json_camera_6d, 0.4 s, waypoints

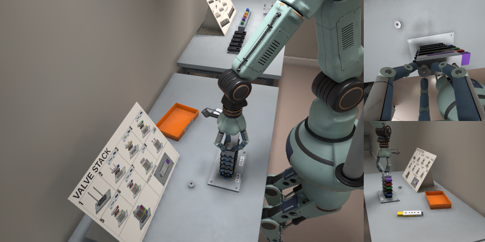R 165 81 931, 7 72 69, 84 -41 35, 36, tips 0 -26 147, 22 13 147, -23 13 147. Base. Camera 887, -6 -73 -68
{"arm": {"position": [0.165, 0.081, 0.931], "rotation": [-0.539, -0.552, 0.636, 0.839, -0.415, 0.351], "gripper": 0.036, "thumb": [0.000, -0.026, 0.147], "index": [0.022, 0.013, 0.147], "middle": [-0.023, 0.013, 0.147]}, "base": [0.000, 0.000, 0.000]}

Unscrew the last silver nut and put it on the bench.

{"arm": {"position": [0.165, 0.083, 0.932], "rotation": [-0.547, -0.550, 0.631, 0.835, -0.417, 0.360], "gripper": 0.036, "thumb": [0.000, -0.026, 0.147], "index": [0.022, 0.013, 0.147], "middle": [-0.023, 0.013, 0.147]}, "base": [0.000, 0.000, 0.000]}
